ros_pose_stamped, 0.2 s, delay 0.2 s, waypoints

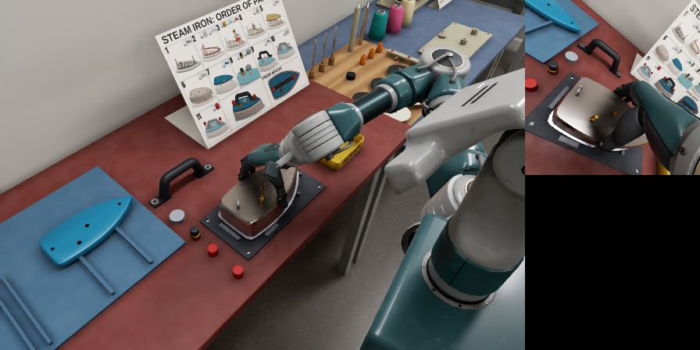R 429 -167 61, 1 6 -100, 99 -14 0, 96, tips 14 -13 123, 21 106 124, 4 103 126, -12 101 122, -28 98 105. Base. Camera 113 308 707, 38 -57 -72, -83 -56 0
pose: {position: {x: 0.4293, y: -0.1669, z: 0.0608}, orientation: {x: -0.755, y: -0.655, z: -0.024, w: 0.022}}
gripper: {position: 0.0960}
thumb: {thumb_x: 0.0140, thumb_y: -0.0129, thumb_z: 0.1226}
index: {index_x: 0.0208, index_y: 0.1064, index_z: 0.1238}
middle: {middle_x: 0.0042, middle_y: 0.1034, middle_z: 0.1260}
ring: {ring_x: -0.0122, ring_y: 0.1011, ring_z: 0.1220}
little: {little_x: -0.0275, little_y: 0.0985, little_z: 0.1054}
base: {forward: 0.0000, left: 0.0000, turn_left: 0.000}

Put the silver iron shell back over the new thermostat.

pose: {position: {x: 0.4293, y: -0.1666, z: 0.0613}, orientation: {x: -0.755, y: -0.656, z: -0.016, w: 0.019}}
thumb: {thumb_x: 0.0140, thumb_y: -0.0154, thumb_z: 0.1220}
index: {index_x: 0.0207, index_y: 0.1092, index_z: 0.1225}
middle: {middle_x: 0.0043, middle_y: 0.1070, middle_z: 0.1249}
ring: {ring_x: -0.0122, ring_y: 0.1045, ring_z: 0.1219}
little: {little_x: -0.0277, little_y: 0.1001, little_z: 0.1051}
